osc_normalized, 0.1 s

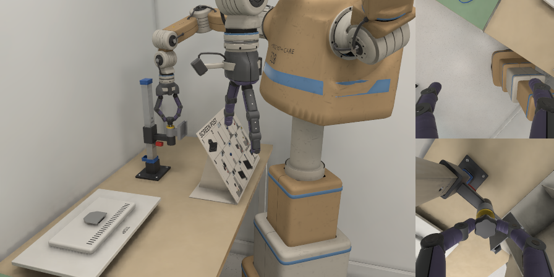R 381 -421 1022, 0 0 -100, -99 -12 0, 25, tips 0 -20 145, 0 22 146. L 351 347 1225, 0 0 -100, 0 -100 0, 126, tips 0 75 146, 0 -74 147. Base. Camera 558 925 1447, -23 -91 -36, -97 25 -3

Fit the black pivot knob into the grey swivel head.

[-0.001, 0.000, -0.003, 0.000, 0.000, 0.000, 0.83, 0.000, 0.000, 0.000, 0.000, 0.000, 0.000, 0.000, 0.000, 0.000, 0.000, 0.000, 0.000, -1.00, 0.000, 0.000, 0.000, 0.000, 0.000, 0.000, 0.000, 0.000, 0.000]
